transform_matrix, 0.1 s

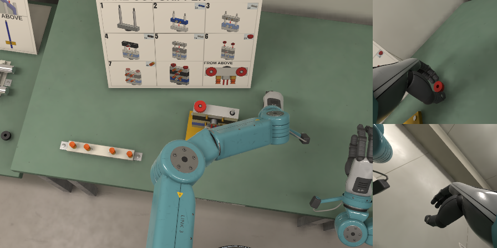R 450 -212 1026, 97 -19 -17, 17 -3 99, 33, tips 15 23 124, 21 71 125, 4 71 125. L 571 -47 841, 0 0 -100, -98 18 0, 37, tips 15 -21 124, 21 -72 125, 4 -73 125. Base. Camera 177 212 1960, 32 -2 -95, -3 -100 1
right matrix: 0.194 0.169 0.966 0.450 0.981 -0.029 -0.192 -0.212 -0.005 0.985 -0.172 1.026; gripper: 0.033; thumb: 0.015 0.023 0.124; index: 0.021 0.071 0.125; middle: 0.004 0.071 0.125
left matrix: -0.178 -0.984 -0.003 0.571 -0.984 0.178 0.003 -0.047 -0.003 0.004 -1.000 0.841; gripper: 0.037; thumb: 0.015 -0.021 0.124; index: 0.021 -0.072 0.125; middle: 0.004 -0.073 0.125
base: 0.000 0.000 0.000

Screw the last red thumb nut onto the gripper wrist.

right matrix: 0.194 0.169 0.966 0.450 0.981 -0.029 -0.192 -0.212 -0.005 0.985 -0.171 1.025; thumb: 0.015 0.022 0.124
left matrix: -0.178 -0.984 -0.001 0.572 -0.984 0.178 0.002 -0.047 -0.002 0.001 -1.000 0.838; gripper: 0.029; thumb: 0.015 -0.024 0.124; index: 0.021 -0.067 0.125; middle: 0.004 -0.067 0.125
